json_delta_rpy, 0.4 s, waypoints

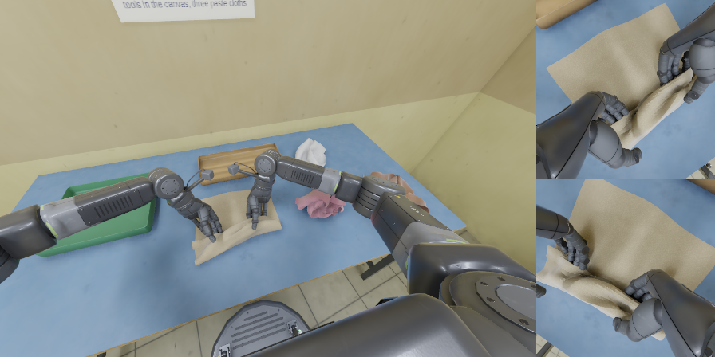R 383 -59 38, -79 25 -57, 61 14 -78, 24, tips 16 24 124, 21 64 126, 4 62 125, -13 63 121, -28 58 109. L 377 63 50, -73 -26 -63, -68 14 72, 60, tips 15 -9 124, 21 -85 125, 4 -85 125, -13 -85 121, -28 -87 109. Base. Camera 84 -22 600, 64 -19 -74, -27 -96 1

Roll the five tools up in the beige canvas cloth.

{"right": {"position": {"x": 0.3, "y": -0.9, "z": 0.4}, "rotation": {"roll": 0.1, "pitch": 0.0, "yaw": 0.0}, "grip": 0.10, "thumb": {"thumb_x": -1.0, "thumb_y": 3.0, "thumb_z": 0.0}, "index": {"index_x": 0.0, "index_y": -3.3, "index_z": -0.1}, "middle": {"middle_x": 0.0, "middle_y": -3.0, "middle_z": 0.0}, "ring": {"ring_x": 0.0, "ring_y": -0.1, "ring_z": 0.0}, "little": {"little_x": 0.0, "little_y": -0.9, "little_z": 0.0}}, "left": {"position": {"x": 1.9, "y": -0.5, "z": 2.0}, "rotation": {"roll": 0.1, "pitch": -3.1, "yaw": 0.0}, "grip": 0.81, "thumb": {"thumb_x": 0.0, "thumb_y": 10.1, "thumb_z": 0.0}, "index": {"index_x": 0.0, "index_y": -10.1, "index_z": 0.0}, "middle": {"middle_x": 0.0, "middle_y": -10.1, "middle_z": 0.0}, "ring": {"ring_x": 0.0, "ring_y": -10.1, "ring_z": 0.0}, "little": {"little_x": 1.1, "little_y": -6.3, "little_z": -2.0}}, "base": {"forward": 0.3, "left": 0.0, "turn_left": 0.0}}
